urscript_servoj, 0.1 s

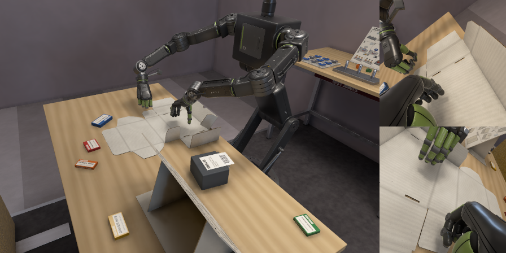R joints 66 33 -82 47 114 -60 -78, 579 -224 24, 0 -4 -100, 21 98 -4, 9, tips 16 16 107, 20 37 89, 6 43 74, -10 40 66, -22 39 59. L joints 74 24 -101 83 96 -36 -29, 474 -14 47, -1 -1 -100, -17 99 -1, 79, tips 15 0 124, 21 -94 126, 4 -94 125, -12 -95 122, -27 -92 108. Torso joints 470. Base. Camera 1045 998 729, -44 -72 -53, -87 50 3
servoj([1.1546, 0.5698, -1.4397, 0.8257, 1.9960, -1.0456, -1.3574]) # right
rq_move(231) # right
set_thumb([0.016, 0.016, 0.107]) # right
set_index([0.020, 0.037, 0.089]) # right
set_middle([0.006, 0.043, 0.074]) # right
set_ring([-0.010, 0.040, 0.066]) # right
set_little([-0.022, 0.039, 0.059]) # right
servoj([1.2954, 0.4170, -1.7703, 1.4473, 1.6733, -0.6339, -0.5100]) # left
rq_move(44) # left
set_thumb([0.015, 0.000, 0.124]) # left
set_index([0.021, -0.094, 0.126]) # left
set_middle([0.004, -0.094, 0.125]) # left
set_ring([-0.012, -0.095, 0.122]) # left
set_little([-0.027, -0.092, 0.108]) # left
set_torso([0.470])
set_base([0.000, 0.000, 0.0000])

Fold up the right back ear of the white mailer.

servoj([1.1467, 0.5663, -1.4373, 0.8226, 1.9939, -1.0386, -1.3616]) # right
rq_move(239) # right
set_thumb([0.016, 0.016, 0.106]) # right
set_index([0.020, 0.031, 0.083]) # right
set_little([-0.021, 0.039, 0.059]) # right
servoj([1.2676, 0.4204, -1.7669, 1.4283, 1.6746, -0.6240, -0.5407]) # left
rq_move(43) # left
set_thumb([0.015, 0.001, 0.124]) # left
set_index([0.021, -0.094, 0.125]) # left
set_middle([0.004, -0.095, 0.125]) # left
set_little([-0.027, -0.096, 0.106]) # left
